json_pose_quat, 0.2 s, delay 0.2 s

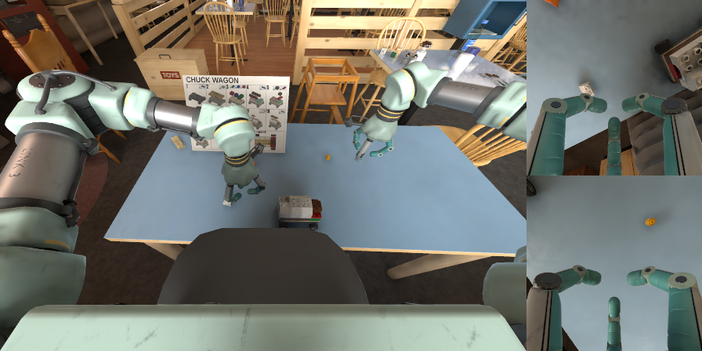R 535 -346 849, 0 0 -100, 73 -69 0, 40, tips 0 -28 133, 24 14 133, -25 14 133. L 394 60 826, 0 0 -100, -11 -99 0, 24, tips 0 20 133, 17 -10 132, -17 -10 133. Base. Head 0 52. Camera 101 -1 1282, 62 0 -79, 0 -100 0
{"right": {"position": [0.535, -0.346, 0.849], "rotation": [0.000, -0.918, -0.396, -0.001], "gripper": 0.040, "thumb": [0.000, -0.028, 0.133], "index": [0.024, 0.014, 0.133], "middle": [-0.025, 0.014, 0.133]}, "left": {"position": [0.394, 0.060, 0.826], "rotation": [0.000, 0.998, -0.055, -0.002], "gripper": 0.024, "thumb": [0.000, 0.020, 0.133], "index": [0.017, -0.010, 0.132], "middle": [-0.017, -0.010, 0.133]}, "base": [0.000, 0.000, 0.000], "head": [-0.001, 0.901]}

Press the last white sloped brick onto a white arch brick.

{"right": {"middle": [-0.024, 0.014, 0.133]}, "left": {"position": [0.403, 0.086, 0.812], "rotation": [0.000, 0.993, 0.119, -0.002], "middle": [-0.017, -0.010, 0.132]}, "head": [0.002, 0.900]}
